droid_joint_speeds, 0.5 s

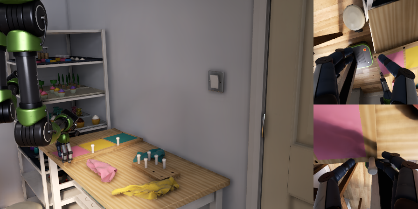R joints -50 -8 97 37 -56 125, 286 131 818, 0 14 -99, 5 -99 -14, 55, tips 0 -35 145, 12 45 146, -12 30 145. L joints 65 -22 134 -139 104 -72, 241 401 961, 0 0 -100, 94 -35 0, 60, tips 0 39 145, 12 -38 146, -12 -37 146. Torso joints 710. Base. Camera -204 -1303 1383, 59 78 -21, 80 -60 -3

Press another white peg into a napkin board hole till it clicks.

[0.00, 0.00, 0.00, 0.00, 0.00, 0.00, 0.59, 0.000, 0.000, 0.000, 0.000, -0.033, 0.001, 0.000, 0.011, 0.003, 0.00, 0.00, 0.00, 0.00, 0.00, 0.00, 0.52, 0.000, 0.000, 0.000, 0.000, 0.000, 0.000, 0.000, 0.000, 0.000, 0.000, 0.000, 0.000, 0.000]
